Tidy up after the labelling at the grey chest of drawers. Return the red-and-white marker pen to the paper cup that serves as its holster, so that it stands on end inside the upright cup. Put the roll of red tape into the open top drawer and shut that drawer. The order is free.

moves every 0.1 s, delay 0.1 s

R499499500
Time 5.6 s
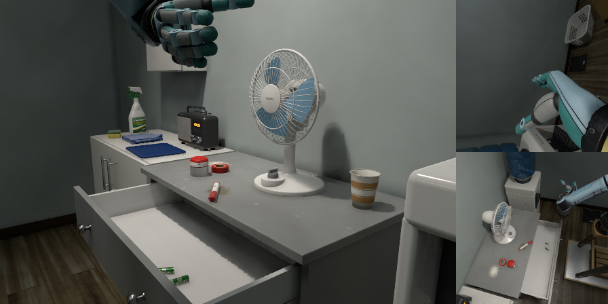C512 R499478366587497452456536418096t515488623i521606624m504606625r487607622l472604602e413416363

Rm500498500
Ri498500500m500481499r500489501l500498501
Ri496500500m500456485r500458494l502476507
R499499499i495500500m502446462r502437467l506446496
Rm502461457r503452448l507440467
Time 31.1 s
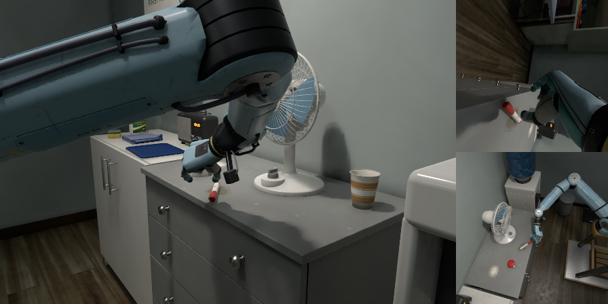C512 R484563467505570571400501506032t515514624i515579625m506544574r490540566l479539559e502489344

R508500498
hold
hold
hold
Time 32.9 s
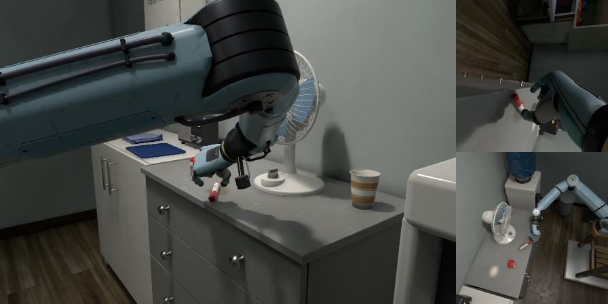C512 R489567469505571571400500508026t515518624i515575626m506544574r490540566l479539559e503492345

R501526511t500504500i500495500
R500522506t500504500
Ri500496499r500500499
R499506501t501508498i501491498m500500497r500500498l500500498
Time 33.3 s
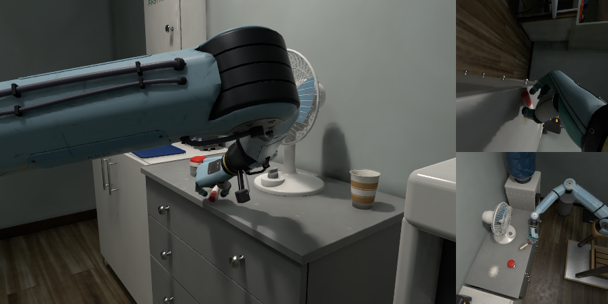C512 R490575473506570571400500509019t515523624i515570626m506544574r490540566l479539559e504499350

Rt499500500i500499500m500500499r499500500l499500500
Rt499499501i499503501m500500501r500500501l500500501
Rt499497501
Rt500499500
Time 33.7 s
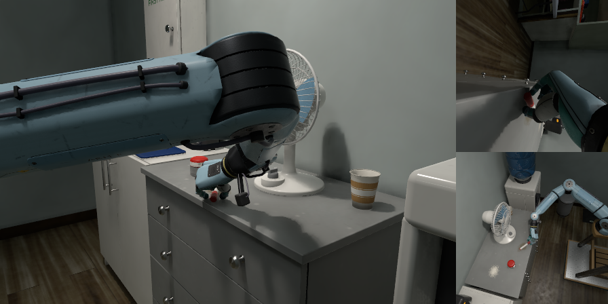C512 R490576473506570571400500509017t515524625i515569625m506543574r490540566l479539560e504501350

hold
hold
hold
R500499498
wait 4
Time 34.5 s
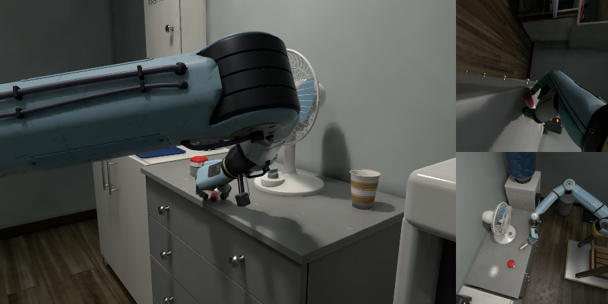C512 R490576473506570571400500509018t515524624i515570626m506544574r490540566l479539560e504501350

Rt500504500i500496500
Rt500505500i500494500
Rt500505500i500494500
Rt500504500i500494500
Rt500504500i501494500
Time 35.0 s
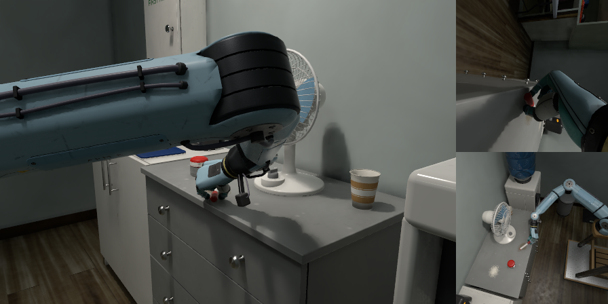C512 R490576473506570571400500509010t515529624i515564626m506544574r490540566l479539560e504501350

Rt500504500i501493500
Rt500505499i501493498r500500499
Rt502515495i503484493m500500497r500500497l500500498
Rt503525490i505476488l501500497
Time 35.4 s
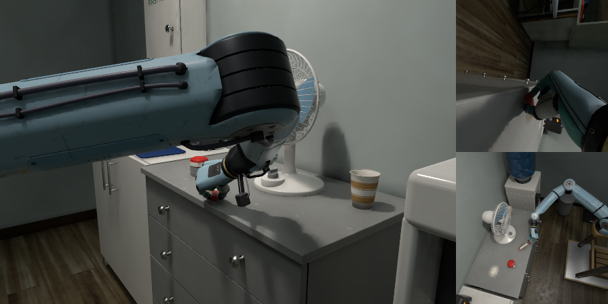C512 R490576473506570571400500509006t515531625i516559626m506544574r490540566l479539560e504501350

Rt503527489i505475488m500500497r500500497
Rt503527489m500500497r500500497l501501497
Rm500500497r500500497
Rm500500497r500500497l500500498
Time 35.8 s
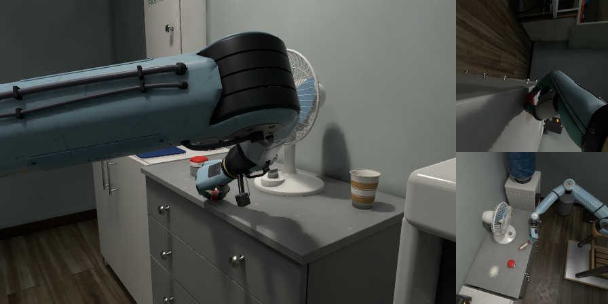C512 R490576473506570571400500509003t515532624i516558625m506544570r490540562l479540556e504501350

R499492500i505475488m500500497r500500497l500500498
R498481499499500499500
R498470496m500500497r500501498l500501498
R498463491
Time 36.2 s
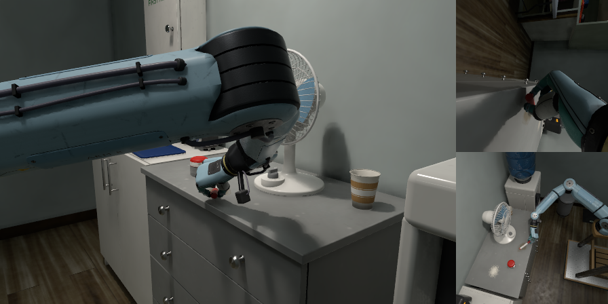C512 R490573473507570571400500509003t515533624i516558625m507544567r491540559l479540553e504500349

R498466487m500500497r499501498l500501498
R498473487
R498482490
R498490494m500501499r500502499l500501499
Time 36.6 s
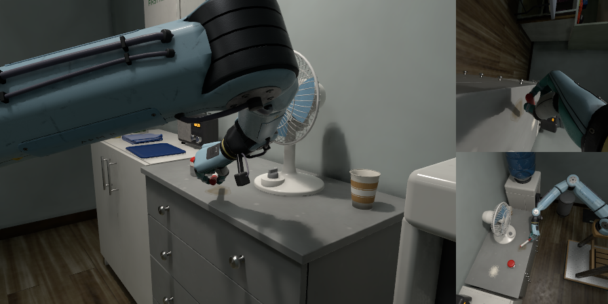C512 R490564469507570571400501509004t515533624i516558625m507544564r490541556l478541551e502492346

hold
hold
hold
R503492496500502504500
R507484492501505508500
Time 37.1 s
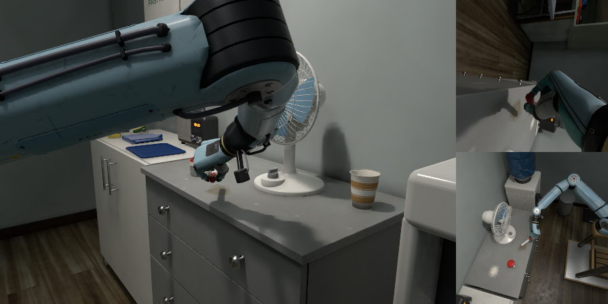C512 R490562468507571571400501509004t515533624i516558625m507545563r490543556l478542550e502490344

R512475486501509514500
R515468482502512517500e499502469
R517464480502514520500
R517462479502515520500
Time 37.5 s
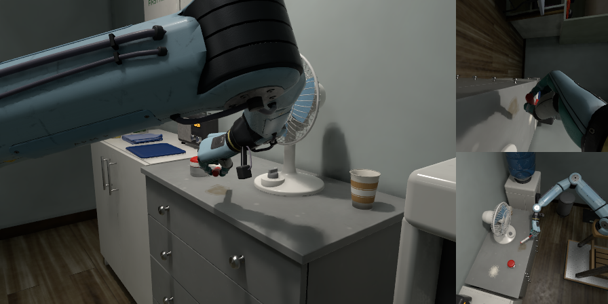C512 R493556465504571571402489517004t515533624i516558625m507545563r490543556l478542550e502491338

R518462480501515521500
R519463480501515521500
R520464481501515521500
R520465482500515521500
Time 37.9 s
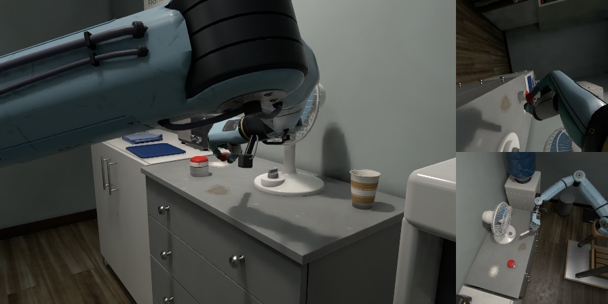C512 R498545459500570571411467532004t515533624i516558625m507545563r490543556l478542550e501491327

R521467483500515521500
R521469484500515521500
R523471485500515521500
R523472487499515520500
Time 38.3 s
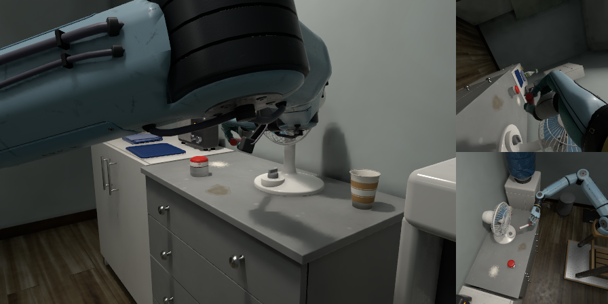C512 R505534453495570571427449545004t515533624i516558625m507545563r490543556l478542550e499491318

R524475488499516520500
R525476489498516520500
R526478491498516521500
R526480492498516520500t503523491i504478491
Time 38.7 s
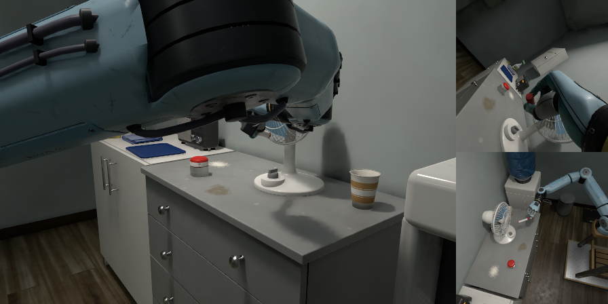C512 R513526449492569572449435557004t515533624i516558625m507545563r490543556l478542550e497490313

R527482493498516520500t502515495i503486495
R528484494498516520500t501511497i501489497
R529485495498516520500
R530487497498516520500i501488496
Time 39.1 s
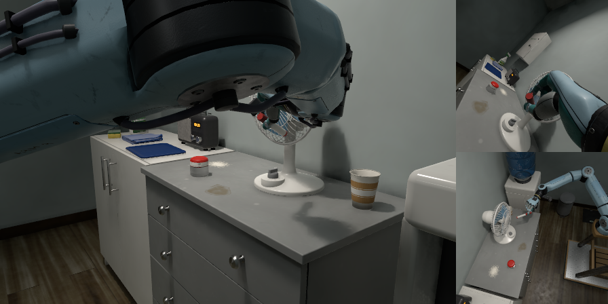C512 R522521447489569571475428565004t515533624i516560625m507545563r490543556l478542550e495487310

R531489498497516520500
R532491499497516520500
R532493500497516519500t501513496i502487496
R533494501497517519500t502514495i503487495e497483510
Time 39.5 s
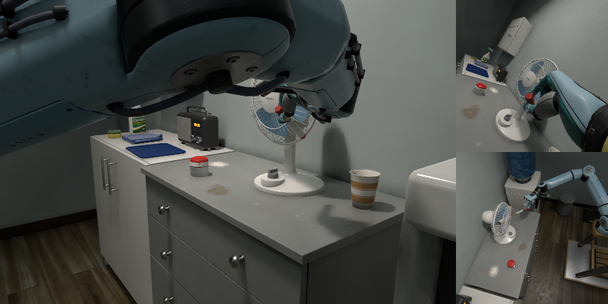C512 R531517446485568571503428569005t515532624i516559625m507545563r490543556l478542550e494484310

R534497503496517519500i503486495e498484513
R534498504496517519500t502516495i503484494e498482517
R536500506496517519500t502518494i502481493e499484520
R536501506496517519500t502520493i502480492e500484523
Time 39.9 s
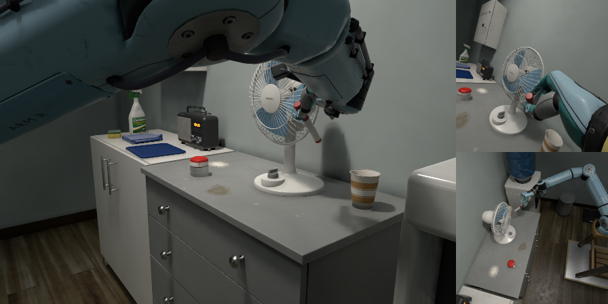C512 R542517447484568572530434569004t515533624i517559626m507545563r490543556l478542550e494480314

R537503508496516519500t503522492i503477490
R538504508496517519500t503525490i504475488
R538505509496517519500t504526489i505474488
R538505509495517519500
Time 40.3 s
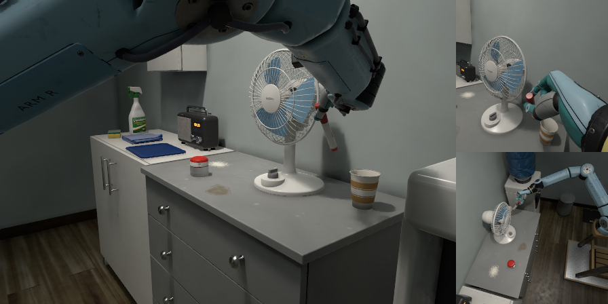C512 R554518449481567572555447564004t515533624i516559625m507545563r490543556l478542550e494475322

R538506510495517519500
R538506510495517518500
R539505510495517518500
R539504509495517518500
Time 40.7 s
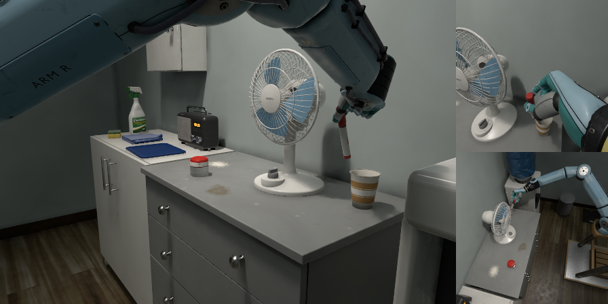C512 R567520452480567572575464555003t515533623i516559625m507545563r490543556l478542550e493470335

R538505509495516519500
R537504509495516518500
R534504508495515516500
R529502508496513514500
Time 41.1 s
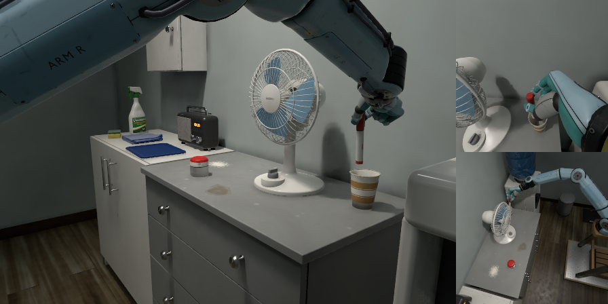C512 R579523455478566572589484542003t515533623i516559625m507545563r490543556l478542550e492467352

R522501506496510511500
R515501505497507508500t503522492i504477490
Rt502514496i503485495
R503499501t501510497i501489496
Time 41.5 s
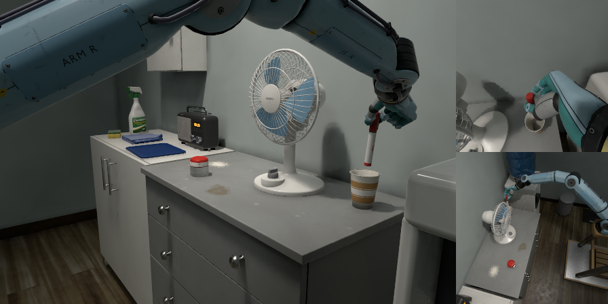C512 R588524457478566572595498531003t515533623i516559625m507545563r490543556l478542550e492470365

hold
hold
hold
R495508500
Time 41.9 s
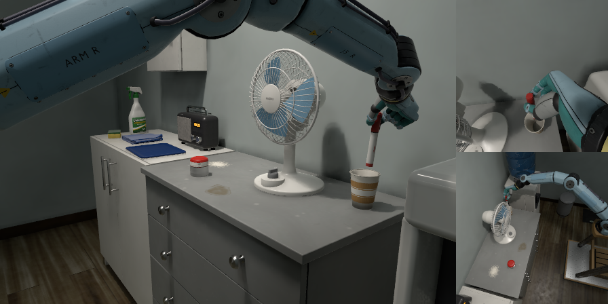C512 R589524457478566571596500530004t515533624i516559625m507545563r490543556l478542550e492471367

R492519500
R491532501
R494539502
R496542503
